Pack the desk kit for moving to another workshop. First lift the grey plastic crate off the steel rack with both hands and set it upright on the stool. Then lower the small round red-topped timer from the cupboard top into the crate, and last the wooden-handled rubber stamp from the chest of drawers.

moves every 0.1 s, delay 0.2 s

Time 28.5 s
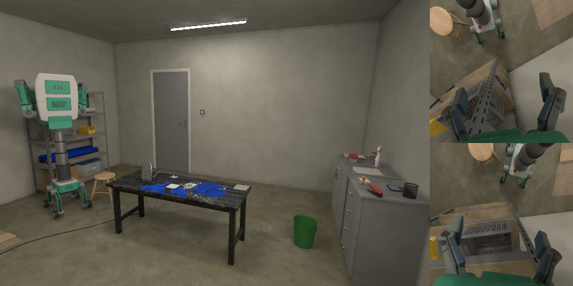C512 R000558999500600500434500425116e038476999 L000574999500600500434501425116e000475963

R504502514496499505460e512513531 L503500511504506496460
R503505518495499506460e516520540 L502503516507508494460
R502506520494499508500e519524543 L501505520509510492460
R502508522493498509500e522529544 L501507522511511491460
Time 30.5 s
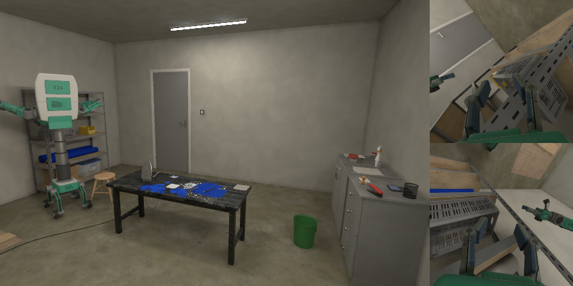C512 R000584999446572457481440422052e071530999 L000613999537552577444578474044e000536961

R499513521502497514500 L507525504511484504500
R500512523504498513500 L507522504510484506500
R501511523505498513500 L507519505509485508500
R501511524506499513500 L507515506507485510500
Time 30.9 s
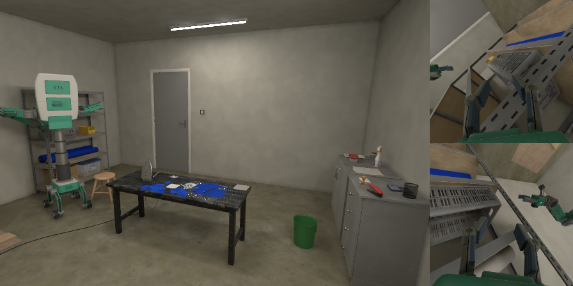C512 R000590999435561455497439421052e074541999 L000625999516538591445580476044e000557964

R501510526507500512500 L506511507506485511500
R500509527508501512500 L506508508504485512500
R500509526508501511500 L505504509503485512500
R500509527509502511500 L505501510502485513500
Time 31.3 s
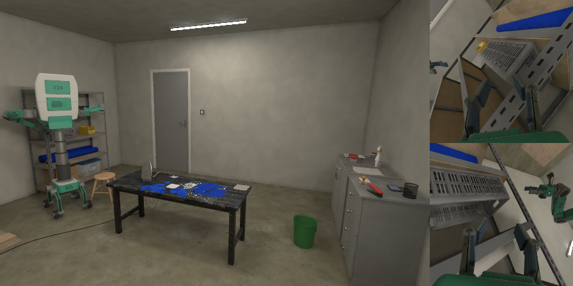C512 R000596999425552459509447416052e076548999 L000632999491530595440574471044e000569977

R499508527509503511500 L504498511501485513500
R498508527510504510500 L503495512499485512500
R496508527510505508500 L502493514498485512500
R494508527511506507500 L502491514496485512500
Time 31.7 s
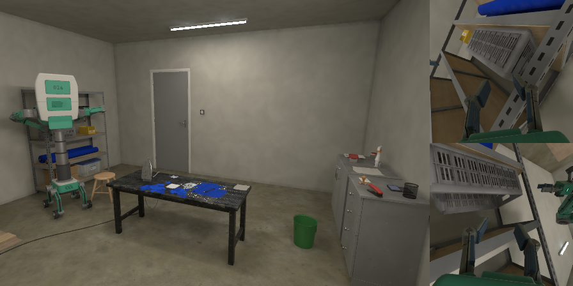C512 R000600999416544468514460409052e076553999 L000632999466524591434563459044e000576991

R492509527511507507500 L502490514495485511500
R491511526510508505500 L501488514493485509500
R490512525509509504500 L500488513492485508500
R488513523509511502500 L498488512490485507500
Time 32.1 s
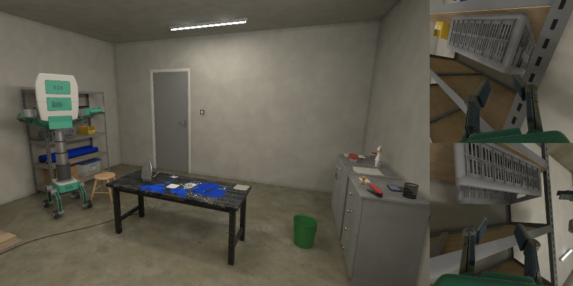C512 R000605999410539482509476403052e074557999 L000629999444522580436549441044e000577999

R487516522509512500500 L498490511489485505500e523502520
R487517519507512498500 L498491510487486503500
R488518515506512496500 L497493508486488501500
R491518511505513495500 L497494507485489500500
